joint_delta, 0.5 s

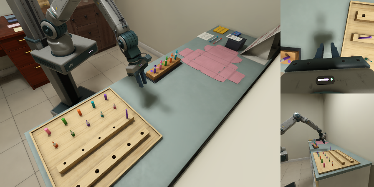R joints -10 42 -24 89 28 32 -18, 709 -69 141, 37 -5 -93, -14 -99 0, 22. Torso joints 517. Camera 942 -566 657, -30 61 -73, 89 46 2

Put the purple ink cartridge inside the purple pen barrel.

R598544469431532539494500
